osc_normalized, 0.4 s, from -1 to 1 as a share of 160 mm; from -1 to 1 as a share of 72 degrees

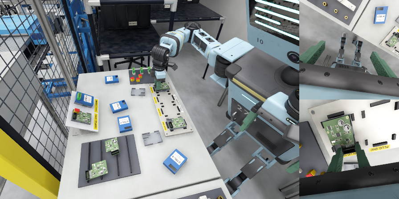R 301 -468 48, 1 0 -100, 29 96 0, 30. L 354 92 297, 0 0 -100, 0 -100 0, 110. Base. Camera 699 112 624, -37 -61 -70, -87 49 3

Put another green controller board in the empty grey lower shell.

[0.008, 0.001, -0.054, 0.001, -0.010, 0.001, 0.63, 0.000, 0.000, 0.000, 0.000, 0.000, 0.000, -1.00, 0.000, 0.000, 0.000]
